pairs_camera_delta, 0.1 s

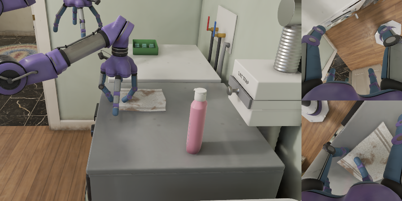R -129 -10 1124, -9 89 46, 100 6 7, 29, tips 0 -25 179, 146 0 158, 0 24 178, -146 0 158. L -355 -357 1404, -9 86 50, 39 50 -78, 195, tips 0 110 179, 110 0 179, 0 -110 179, -110 0 179. Camera 529, 3 -89 -46

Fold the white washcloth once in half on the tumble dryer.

R: position x=-21 y=+6 z=-9 rotation rx=-0.4 ry=+0.3 rz=+0.1 grip=+3 index index_x=+0 index_y=+0 index_z=+0 middle middle_x=+0 middle_y=+2 middle_z=+1 ring ring_x=+0 ring_y=+0 ring_z=+0 | L: position x=+0 y=+0 z=+0
